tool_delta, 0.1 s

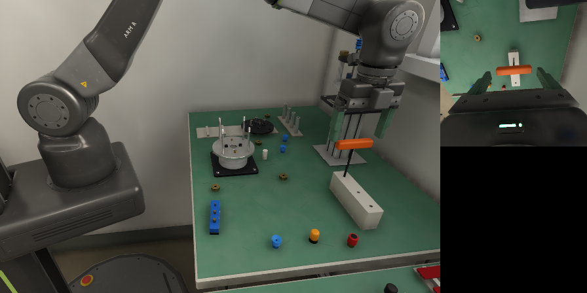R 305 268 506, 0 100 0, 99 0 13, 100. Base. Camera 1259, 0 51 86, 100 1 0

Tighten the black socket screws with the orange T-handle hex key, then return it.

R500501501500500500500
